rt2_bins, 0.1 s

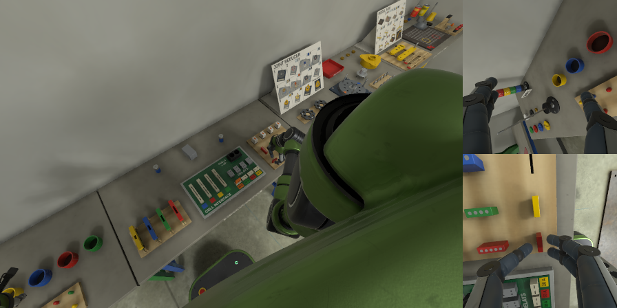R 380 -548 48, -7 0 -100, -100 -1 7, 22, tips 0 -20 145, 12 19 147, -12 19 147. L 473 510 248, 63 47 -62, -50 -37 -78, 126, tips 0 75 145, 12 -74 147, -12 -74 147. Base. Head -37 57. Camera 89 -44 927, 43 -33 -84, -60 -80 0

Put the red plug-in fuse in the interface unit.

0 128 129 127 128 128 128 210 128 128 128 128 128 128 128 128 128 128 128 128 128 128 128 0 128 128 128 128 128 128 128 128 128 128 128 128 128 128
